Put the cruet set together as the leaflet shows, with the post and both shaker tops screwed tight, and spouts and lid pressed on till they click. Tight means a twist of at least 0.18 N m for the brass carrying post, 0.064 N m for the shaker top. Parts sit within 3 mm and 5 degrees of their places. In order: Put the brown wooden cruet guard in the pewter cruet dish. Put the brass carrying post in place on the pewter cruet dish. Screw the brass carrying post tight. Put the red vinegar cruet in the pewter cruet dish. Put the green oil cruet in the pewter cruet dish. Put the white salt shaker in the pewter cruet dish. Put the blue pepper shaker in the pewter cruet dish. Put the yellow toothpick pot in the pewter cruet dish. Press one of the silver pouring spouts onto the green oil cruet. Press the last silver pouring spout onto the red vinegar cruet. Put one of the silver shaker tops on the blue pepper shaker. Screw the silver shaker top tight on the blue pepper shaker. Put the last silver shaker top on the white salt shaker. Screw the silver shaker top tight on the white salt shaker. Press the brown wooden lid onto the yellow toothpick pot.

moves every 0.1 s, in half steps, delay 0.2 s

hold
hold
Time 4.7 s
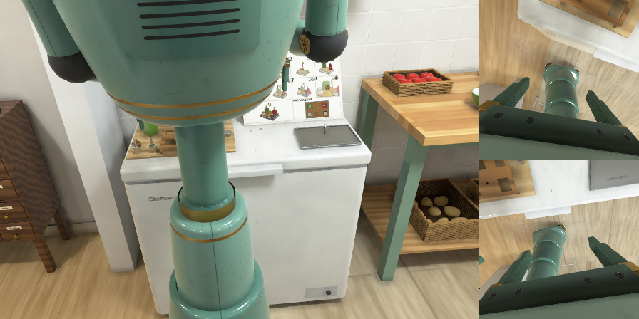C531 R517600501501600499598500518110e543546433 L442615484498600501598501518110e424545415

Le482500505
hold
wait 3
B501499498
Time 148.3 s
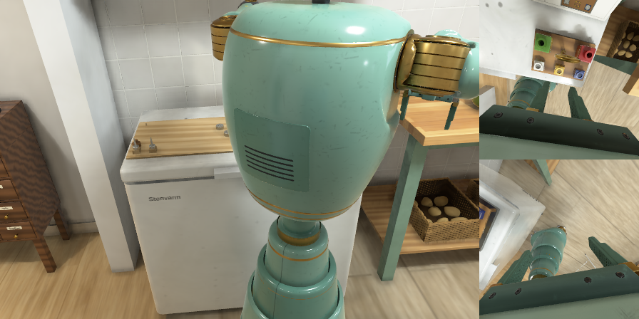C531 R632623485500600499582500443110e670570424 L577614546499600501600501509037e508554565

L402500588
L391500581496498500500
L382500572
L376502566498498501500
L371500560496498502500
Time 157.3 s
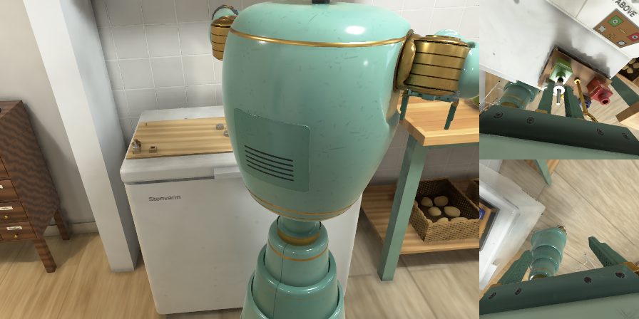C531 R632623486500600499582500443110e670570424 L561632561504599485594501535021e488559566

L500500500
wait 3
L499498498
hold
hold
L500504500
L502508499501500502500
L502510499
L502508499
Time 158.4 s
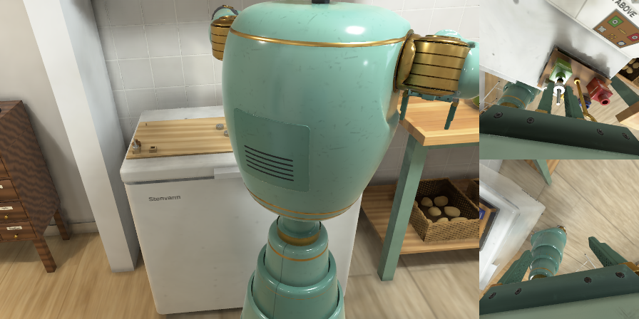C531 R632623485500600499582500443110e670570424 L561633561504599485594501535021e489560566

L500508500
L500506500
L499504498
hold
hold
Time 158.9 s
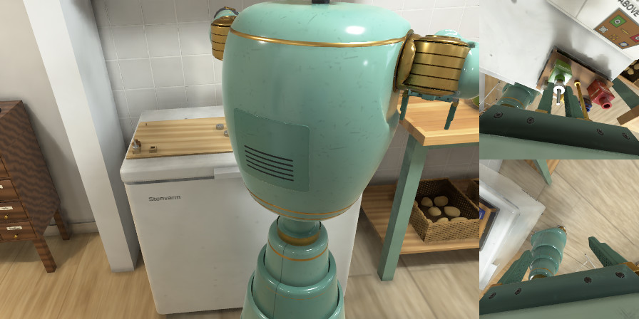C531 R632623485500600499582500443110e670570424 L561635561504599485594502535021e489561566

L500498500
hold
L500502500
L500506500
L500512500
L498514501
L497512499
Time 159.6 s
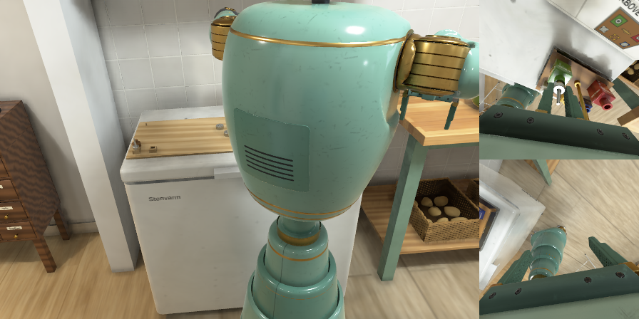C531 R632623485500600499582500443110e670570424 L561636561504599485594502535021e490561566

L497510499
hold
hold
hold
L499504498
L499498498
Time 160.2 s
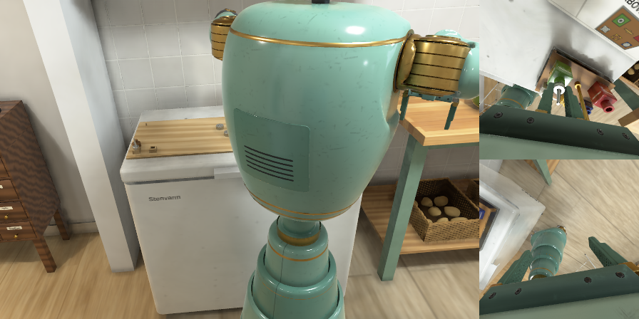C531 R632623485500600499582500443110e670570424 L561638561504599485594502535021e490562566

L499492498
L499486498
hold
hold
hold
L500502500
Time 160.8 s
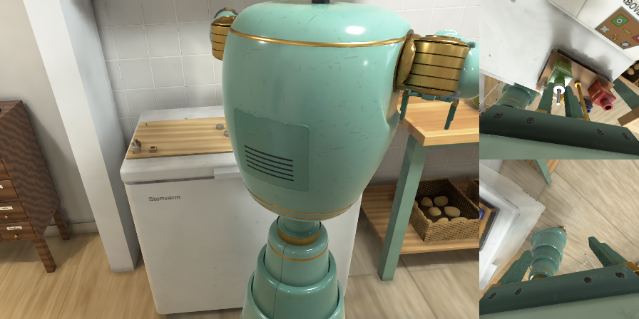C531 R632623485500600499582500443110e670570424 L561636561504599485594502535021e489561566

L500504500
L500506500
L498506501500500500514
hold
hold
